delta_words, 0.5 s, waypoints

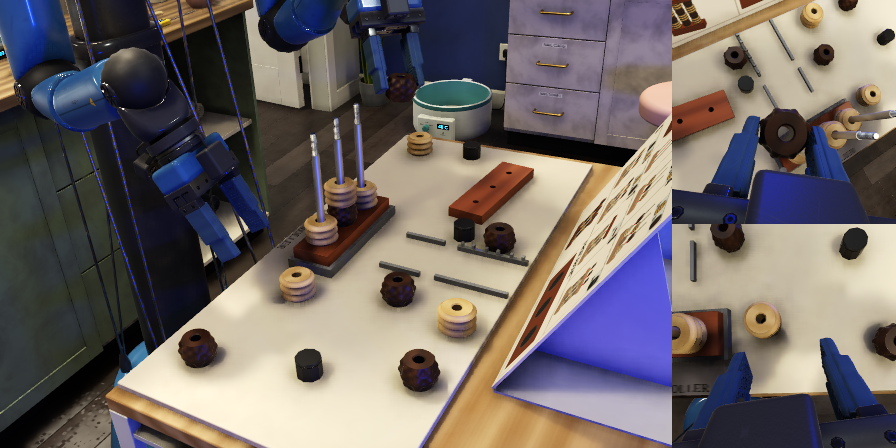R -150 454 769, 47 86 -20, -40 0 -91, 62. L 63 335 957, 13 83 -55, -94 -8 -34, 43. Base. Camera 559, -4 50 86, 100 7 0

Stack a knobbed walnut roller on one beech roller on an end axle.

R left 48 down 31 near 99 tipnear 1 ccw 1 tipright 1 L left 60 up 8 away 3 cw 10 tipleft 1 close 10 B500500500
